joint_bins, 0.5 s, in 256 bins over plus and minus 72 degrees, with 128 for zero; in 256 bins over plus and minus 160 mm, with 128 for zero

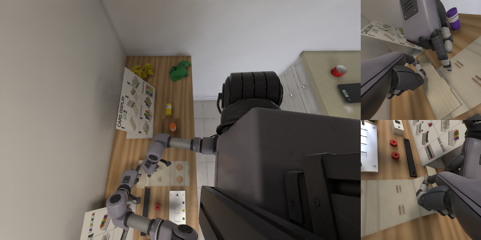R joints -13 -8 94 -164 68 116, 316 -48 986, -11 -15 -98, 54 82 -18, 0, tips 33 78 94, 26 110 121, 5 40 64, -11 38 59, -27 36 55. L joints 9 -5 65 -147 73 85, 413 22 984, 0 0 -100, -8 100 0, 0, tips 33 -78 94, 26 -110 121, 5 -40 64, -11 -38 59, -27 -36 55. Torso joints 768. Base. Camera 167 -53 1854, 5 -34 -94, -99 -14 0

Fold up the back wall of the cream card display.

128 128 128 128 128 128 0 128 128 128 128 128 128 128 128 128 128 128 128 128 128 128 128 128 128 128 128 128 0 128 128 128 128 128 128 128 128 128 128 128 128 128 128 128 128 111 122 128
